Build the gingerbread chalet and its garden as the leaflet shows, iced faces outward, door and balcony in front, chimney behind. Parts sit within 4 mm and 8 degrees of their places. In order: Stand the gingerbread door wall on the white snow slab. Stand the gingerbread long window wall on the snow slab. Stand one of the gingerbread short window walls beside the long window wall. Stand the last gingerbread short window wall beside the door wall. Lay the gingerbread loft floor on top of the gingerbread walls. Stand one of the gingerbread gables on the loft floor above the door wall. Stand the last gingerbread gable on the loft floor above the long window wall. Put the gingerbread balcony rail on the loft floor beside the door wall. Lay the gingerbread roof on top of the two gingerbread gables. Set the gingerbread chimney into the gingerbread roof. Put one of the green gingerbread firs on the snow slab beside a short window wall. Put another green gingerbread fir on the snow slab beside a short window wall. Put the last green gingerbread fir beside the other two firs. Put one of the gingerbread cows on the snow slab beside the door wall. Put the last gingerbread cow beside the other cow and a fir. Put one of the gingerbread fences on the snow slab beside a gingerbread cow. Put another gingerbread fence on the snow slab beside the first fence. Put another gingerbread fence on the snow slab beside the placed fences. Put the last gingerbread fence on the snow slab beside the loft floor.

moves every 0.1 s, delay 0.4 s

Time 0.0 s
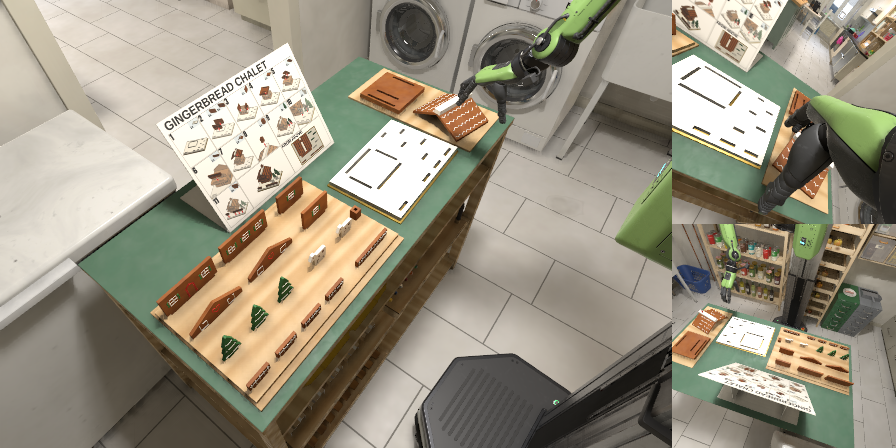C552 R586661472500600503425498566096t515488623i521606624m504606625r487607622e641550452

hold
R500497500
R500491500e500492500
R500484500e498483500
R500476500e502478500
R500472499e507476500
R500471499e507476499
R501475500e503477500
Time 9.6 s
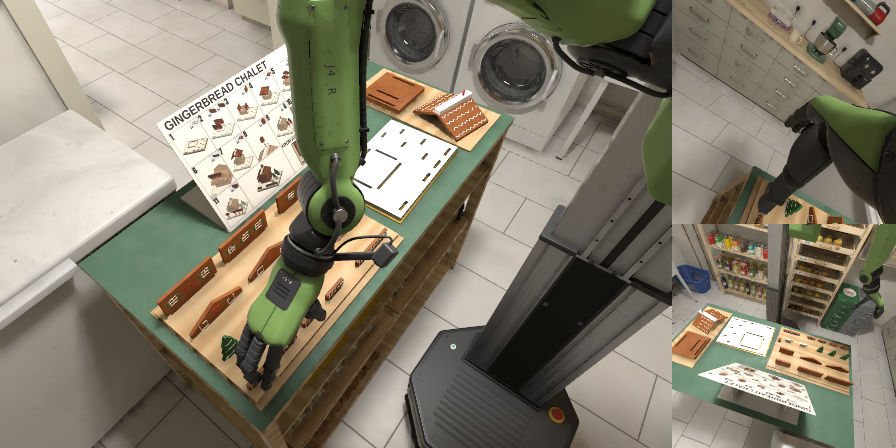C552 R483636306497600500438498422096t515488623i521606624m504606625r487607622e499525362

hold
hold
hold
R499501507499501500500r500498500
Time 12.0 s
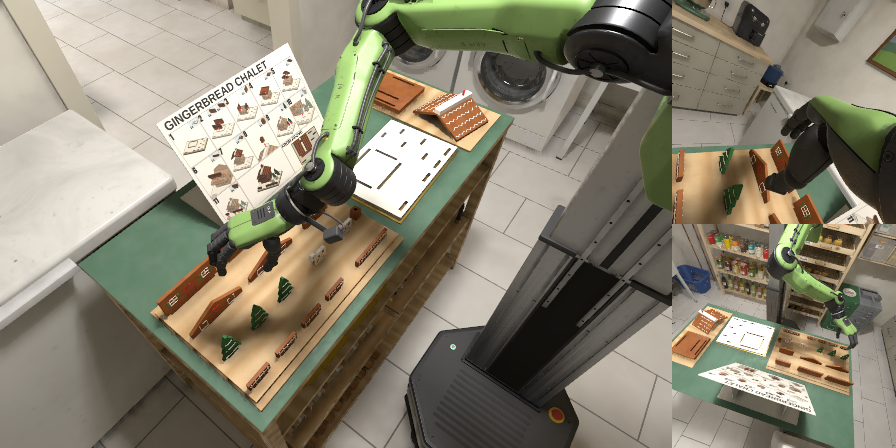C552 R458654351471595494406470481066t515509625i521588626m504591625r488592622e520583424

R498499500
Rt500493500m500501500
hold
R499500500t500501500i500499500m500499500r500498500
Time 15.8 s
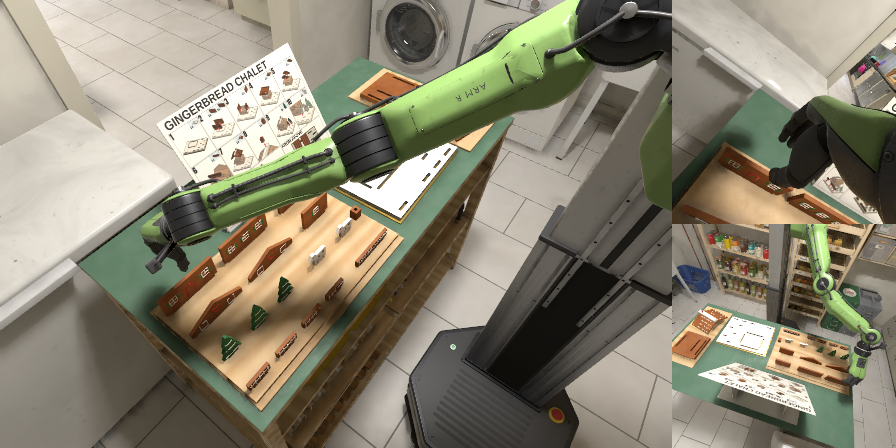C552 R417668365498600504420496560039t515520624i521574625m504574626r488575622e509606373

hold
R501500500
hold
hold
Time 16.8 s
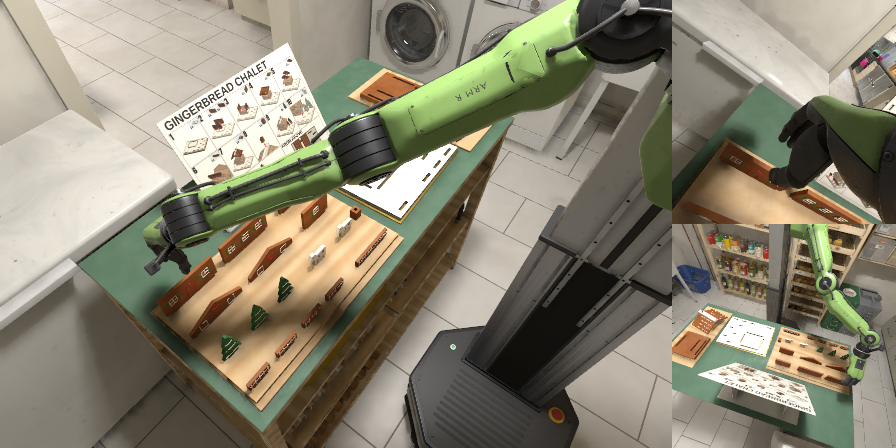C552 R417670365500600503421498561039t515520624i521574625m504574626r488575622e508605371

R500502500e500504501
R500502500e500503500
R501503500e500503500
R501503500e500504500
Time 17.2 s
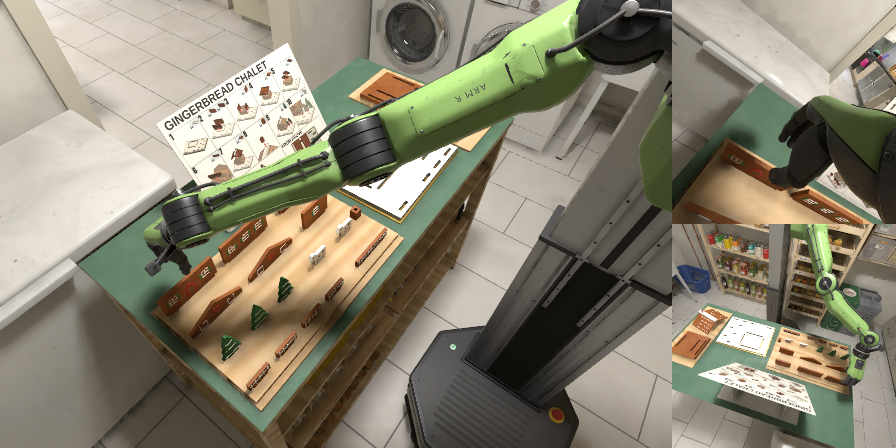C552 R417671365500600503421498561039t515520624i521574625m504574626r488575622e508606371

R500503500e500504500
R500504500e500505500
R500504500e500505500
R500504500e500505500
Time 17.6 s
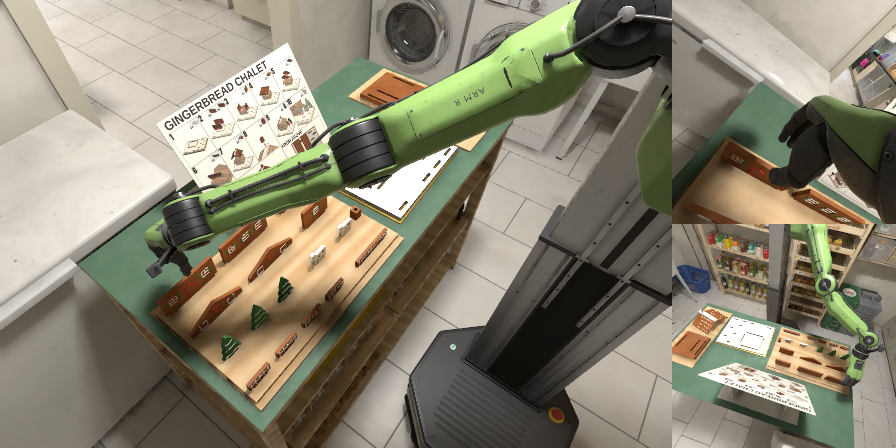C552 R417672365500600503421498561039t515520624i521574625m504574626r488575622e508607371

R500504499e500505500
R500504499e500505500
R500504500e500505500
R500504500e500505500
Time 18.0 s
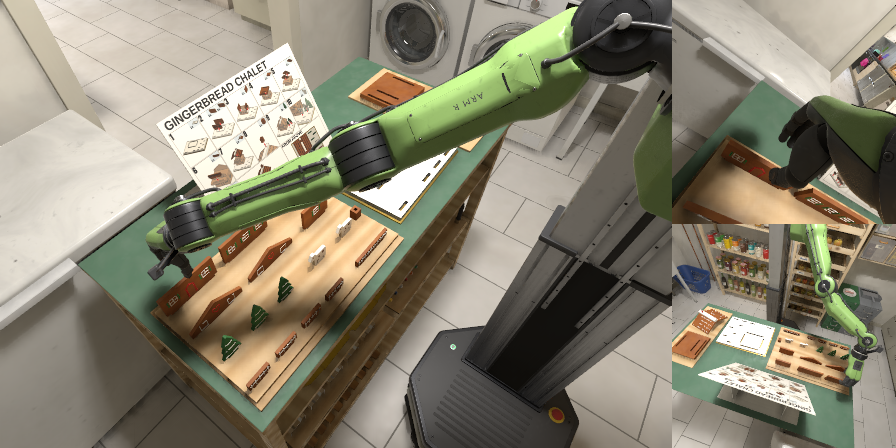C552 R417674365500600503421498561039t515520624i521574625m504574626r488575622e508609371

R501505500e500506500
R501505500e500506500
R500505500e500506500
R500505500e500506500
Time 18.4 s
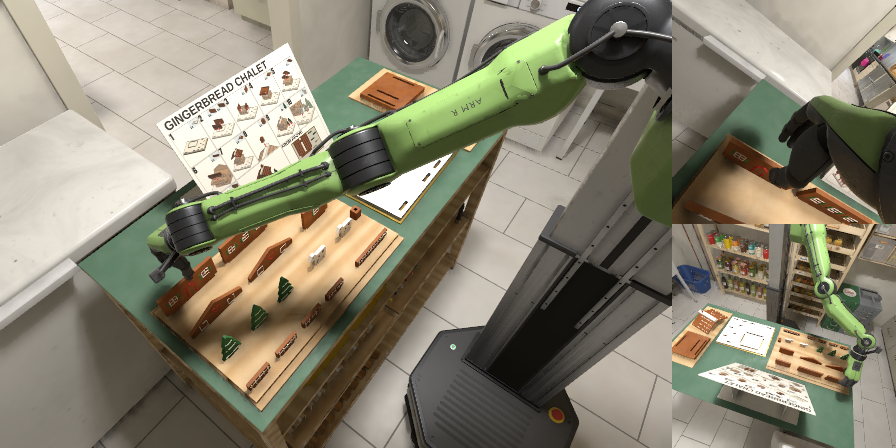C552 R417676365500600503421498561039t515520624i521574625m504574626r488575622e508611371

R500505500e500506500
R500505500e500506500
R500505500e500506500
R500505500e500506500
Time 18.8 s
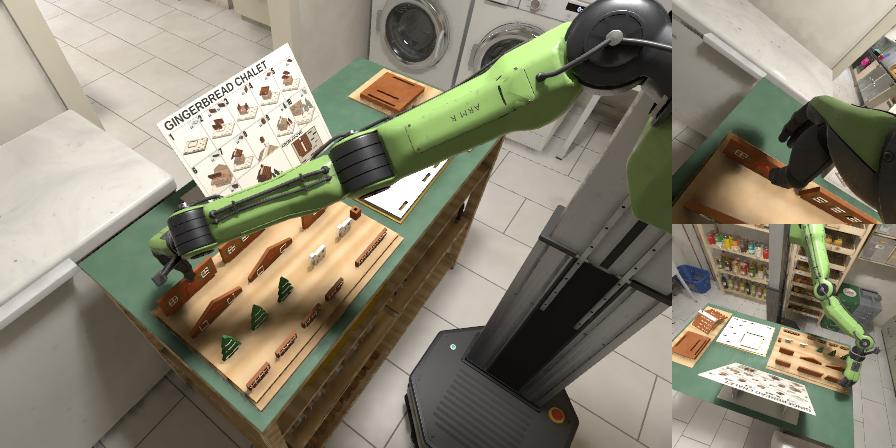C552 R417678365500600503421498561039t515520624i521574625m504574626r488575622e508613371

R501505500e500506500
R501505500e500506500
R500505500e500506500
R500505500e500506500
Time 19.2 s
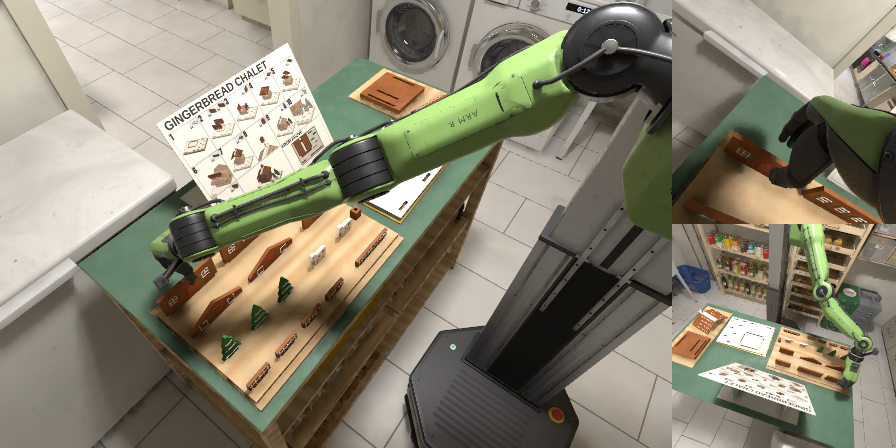C552 R417681365500600503421498561039t515520624i521574625m504574626r488575622e508615371

R500505500e500505500
R500504500e500505500
R501504500e500505500
R500504499e500505500
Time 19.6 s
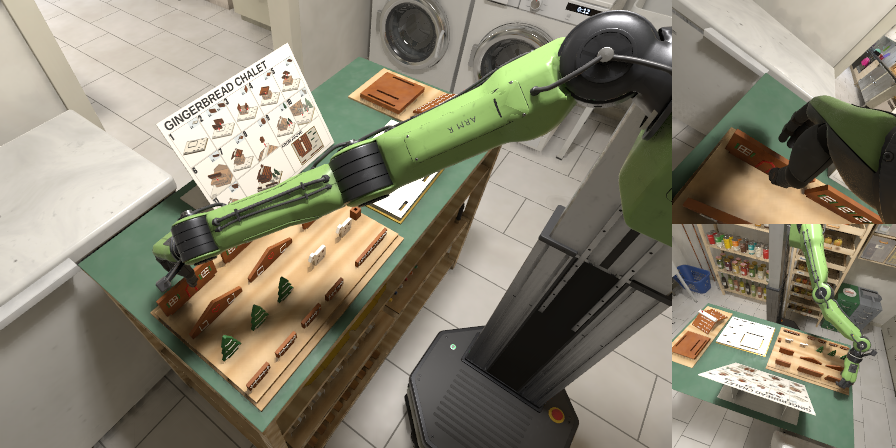C552 R417683365500600503421498561039t515520624i521574625m504574626r488575622e508618371

R500504500e500505500
R500504500e500505500
R500503500e500504500
R501503500e500504500
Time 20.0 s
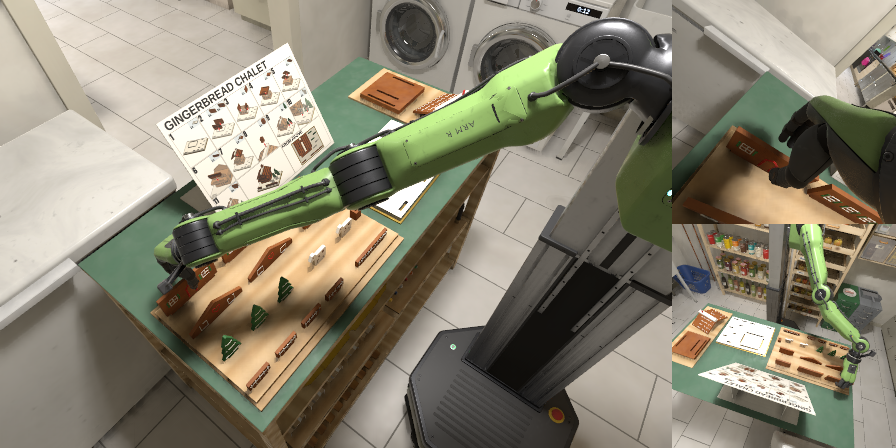C552 R417685365500600503421498561039t515520624i521574625m504574626r488575622e508620371

R501503500e500504500
R501503500e500504500
R500503500e500504500
R500502500e500503500
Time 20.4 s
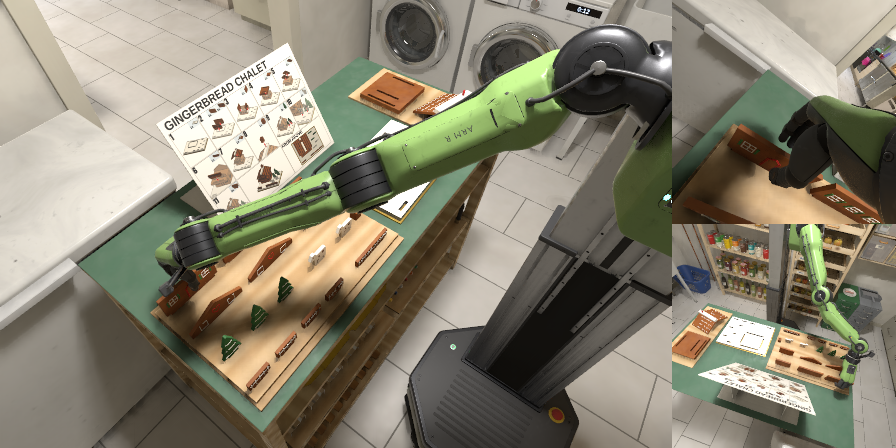C552 R417687365500600503421498561039t515520624i521574625m504574626r488575622e508621371

R500501500e500502500
R500501500e500502500
Re500502500
R500501500
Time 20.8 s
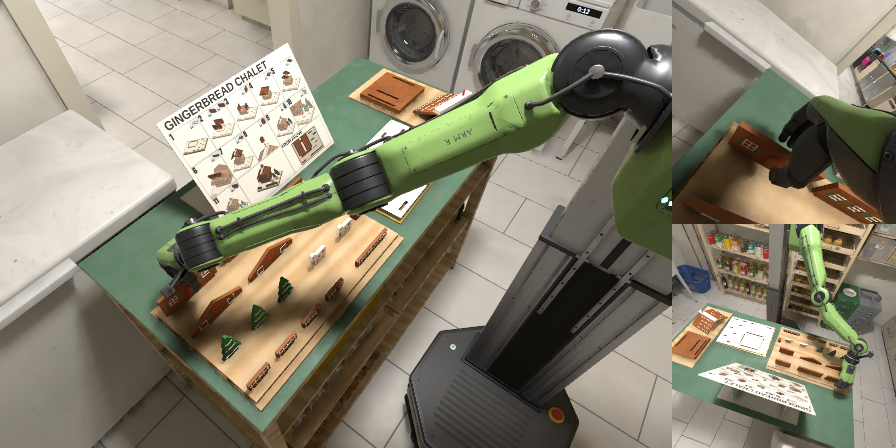C552 R417688365500600503421498561039t515520624i521574625m504574626r488575622e508623371

hold
hold
hold
Rt500505500i500495500m500494500r500495500
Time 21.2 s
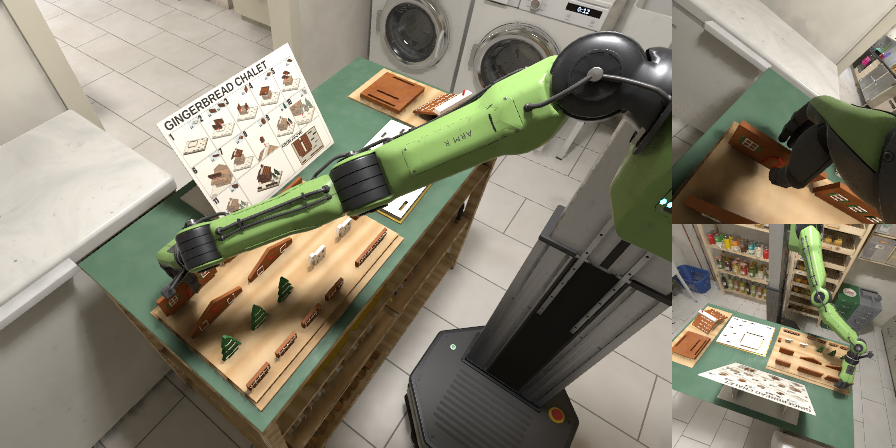C552 R417688365500600503421498561039t515520624i521574625m504574626r488575622e508623371

hold
Ri500495500m500494499r500495500
Rt500504500i500495500m500494499r500495500
Rt500504500i500495500m500494500r500495500
Rt500504500i500494500r500495500
Rt500504500i500494500m500495500r500495500
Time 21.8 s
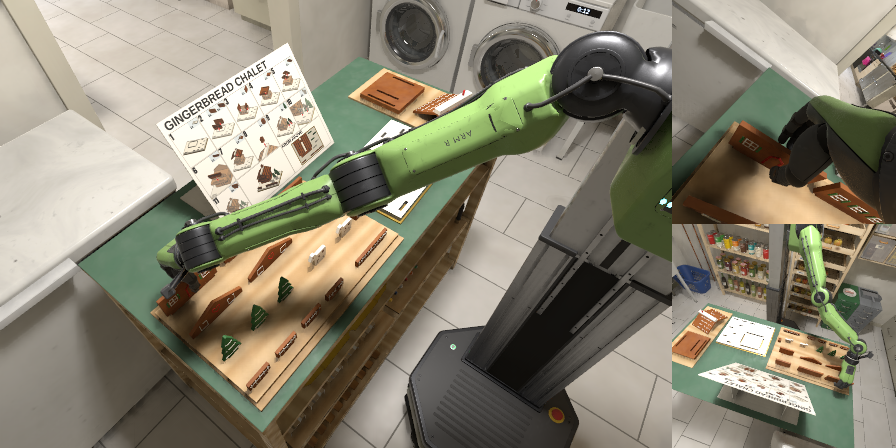C552 R417689365500600503421498561032t515523624i521571626m504570626r488571622e508623371

Rt500504500i500494500m500495500r500495500
Rt500504500i500494500m500495500r500495500
Rt500504500i500494500m500495500r500495500
Rt500504500i500494500m500495500r500495500
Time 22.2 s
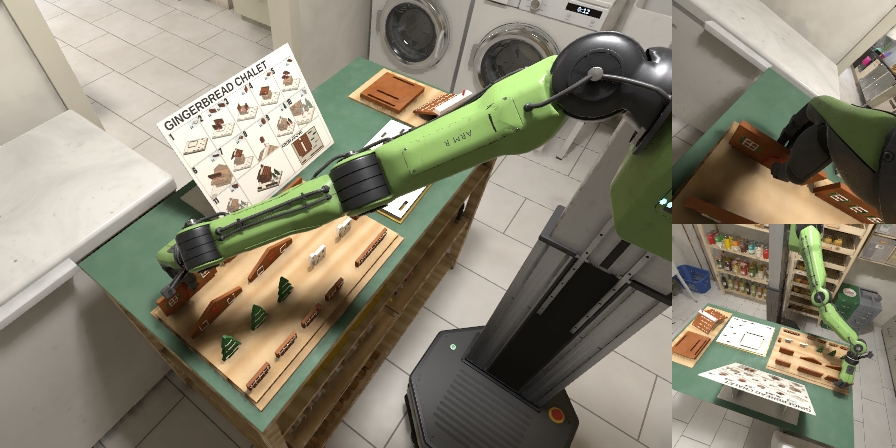C552 R417689365500600503421498561021t515528624i521564626m504563626r488565622e508623371

Rt500505500i500494500m500495500r500495500
Rt500503500i500495500m500495500r500495500
Rt501507498i500496498m500498499r500493500
Rt502516494i499492496m500497497
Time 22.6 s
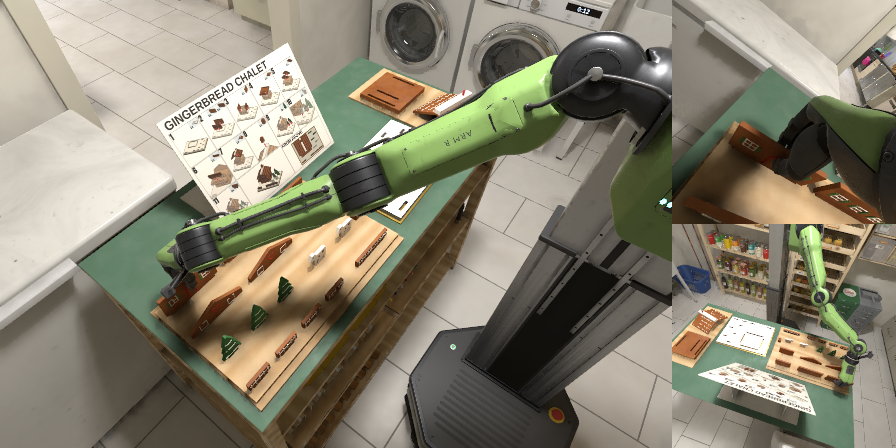C552 R417689365500600503421498561010t515532624i521557626m504557626r488559622e508623371

Rt503523490i499489494m500496496r500497498
Rt502522491r500495498
Rt502522492i499488495m500494498
Rr501496498
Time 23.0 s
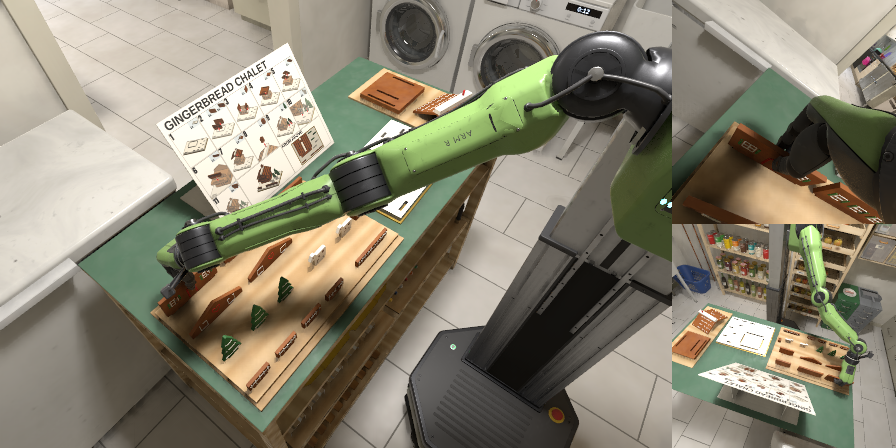C552 R417688365500600503421498561005t515533625i521553626m504553626r488553622e508623371

Rr501495498
hold
hold
hold
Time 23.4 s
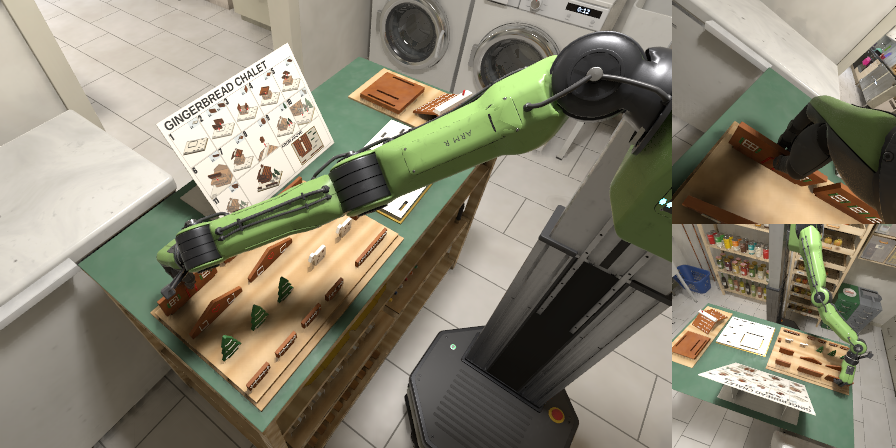C552 R417689365500600503421498561003t515535624i521553625m504553625r487553622e508623371

hold
R501499500
hold
R500498500
R500497500
hold
R501497500500500500500r501494497e500497500
R501496500
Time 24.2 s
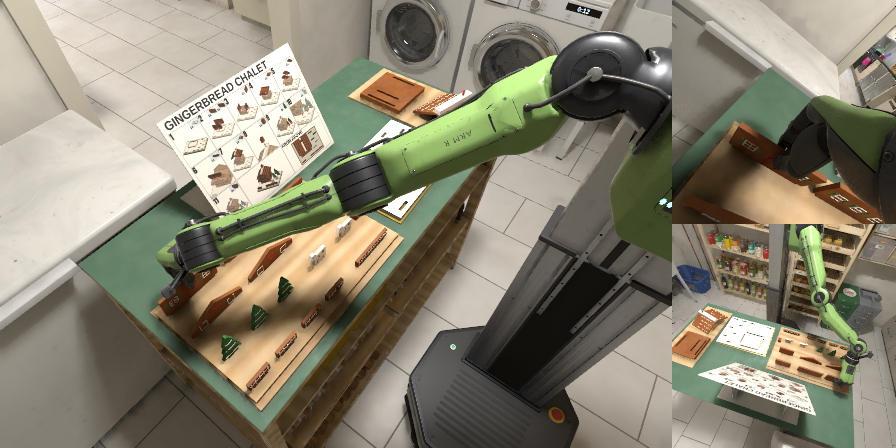C552 R417689365500600503421498561003t515535624i520553625m504553625r487552622e508623371

hold
R501497500
R501496500e500496500
R500495500e500494499
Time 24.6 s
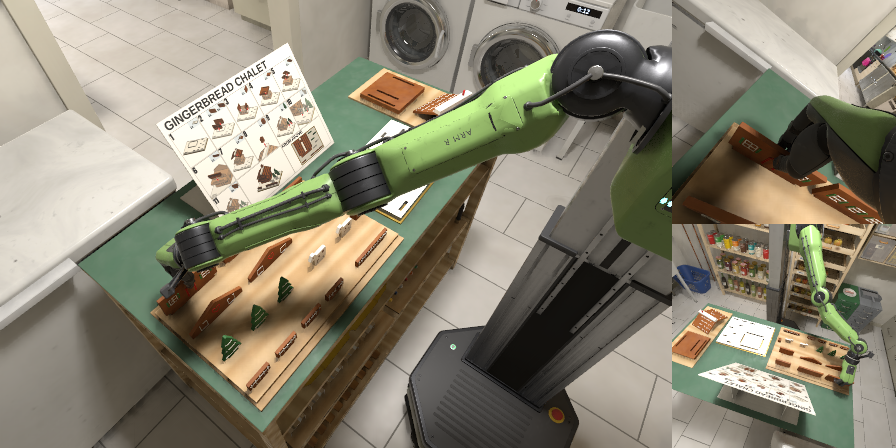C552 R417688365500600503421498561003t515535624i520553625m504553625r487552622e508623371

R501495500e500495499
R501496500e500497500
R500496500t500521492i500486495r501498499e500497500
R500496500e500497500
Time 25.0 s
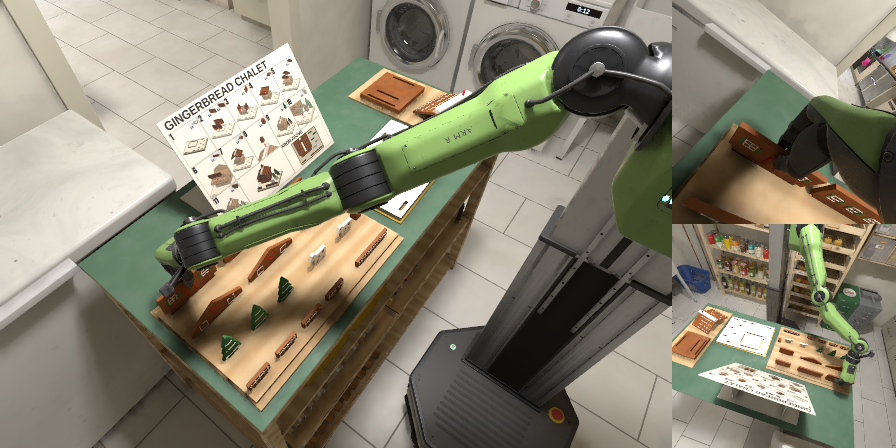C552 R417686365500600503421498561002t515535624i520553625m504553625r487551622e508622371

R500495500e500496500
R500495500e500495500
R501495500e500495500
R501495499e500495500
